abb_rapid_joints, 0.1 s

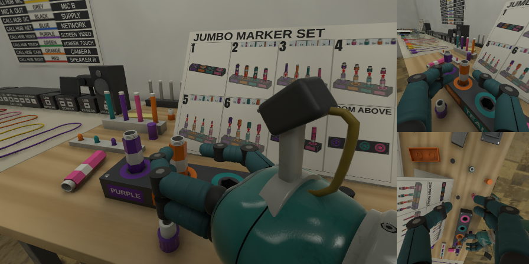R joints 128 51 -90 89 -66 87 23, 504 -74 242, 0 0 -100, -76 -65 0, 39, tips 0 -29 145, 12 28 146, -12 28 146. L joints 132 -6 -129 112 -63 101 108, 294 171 97, 28 95 -15, 96 -28 0, 35, tips 0 27 145, 12 -26 146, -12 -26 146. Torso joints 435. Base. Head 40 25. Camera 175 59 205, 70 58 -42, 64 -77 0
T_ROB_R: MoveAbsJ [128.5,50.6,-90.1,89.3,-66.0,86.7,22.7], vmax, fine, tool0;
T_ROB_R: g_MoveTo 39.2;
T_ROB_R: Set_thumb [0.0,-28.6,145.4];
T_ROB_R: Set_index [11.5,27.5,146.3];
T_ROB_R: Set_middle [-11.5,27.8,146.3];
T_ROB_L: MoveAbsJ [132.5,-5.7,-129.4,112.3,-63.2,101.4,107.9], vmax, fine, tool0;
T_ROB_L: g_MoveTo 35.4;
T_ROB_L: Set_thumb [0.0,26.7,144.9];
T_ROB_L: Set_index [11.5,-26.0,146.3];
T_ROB_L: Set_middle [-11.5,-25.5,146.2];
Set_torso [435.3];
Set_base [0.0,0.0,0.0];
Set_head [39.9,24.6];

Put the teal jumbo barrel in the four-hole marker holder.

T_ROB_R: MoveAbsJ [128.4,50.5,-90.1,89.2,-66.0,86.7,22.7], vmax, fine, tool0;
T_ROB_R: g_MoveTo 39.4;
T_ROB_R: Set_thumb [0.0,-28.2,145.3];
T_ROB_R: Set_index [11.5,27.1,146.2];
T_ROB_R: Set_middle [-11.5,28.0,146.2];
T_ROB_L: MoveAbsJ [141.9,9.8,-118.2,125.7,-65.2,93.7,106.9], vmax, fine, tool0;
T_ROB_L: g_MoveTo 38.1;
T_ROB_L: Set_thumb [0.0,28.1,144.8];
T_ROB_L: Set_index [11.5,-27.6,146.2];
T_ROB_L: Set_middle [-11.5,-27.0,146.2];
Set_head [39.8,24.6];
